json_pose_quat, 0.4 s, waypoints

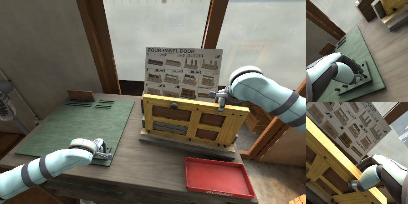R 567 -131 1094, 0 0 -100, 100 0 0, 17, tips 13 22 104, 21 51 106, 6 51 105. L 370 333 897, 1 0 -100, -92 -40 -1, 1, tips 13 -33 105, 20 -47 106, 6 -47 105. Base. Head 14 36. Camera 107 22 1460, 75 20 -63, 25 -97 -1
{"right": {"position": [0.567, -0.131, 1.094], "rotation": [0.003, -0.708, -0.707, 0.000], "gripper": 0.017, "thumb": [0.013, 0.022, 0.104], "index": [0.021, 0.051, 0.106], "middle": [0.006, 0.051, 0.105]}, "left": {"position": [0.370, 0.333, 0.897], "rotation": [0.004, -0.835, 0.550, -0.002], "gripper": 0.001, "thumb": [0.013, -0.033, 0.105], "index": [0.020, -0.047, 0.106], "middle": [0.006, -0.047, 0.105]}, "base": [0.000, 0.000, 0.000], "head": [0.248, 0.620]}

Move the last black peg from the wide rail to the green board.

{"right": {"position": [0.566, -0.130, 1.094], "rotation": [0.002, -0.707, -0.707, 0.000], "gripper": 0.002, "thumb": [0.015, 0.039, 0.099], "index": [0.019, 0.043, 0.103], "middle": [0.005, 0.043, 0.101]}, "left": {"position": [0.371, 0.335, 0.893], "gripper": 0.000, "thumb": [0.013, -0.037, 0.103], "index": [0.020, -0.045, 0.105], "middle": [0.006, -0.045, 0.105]}}
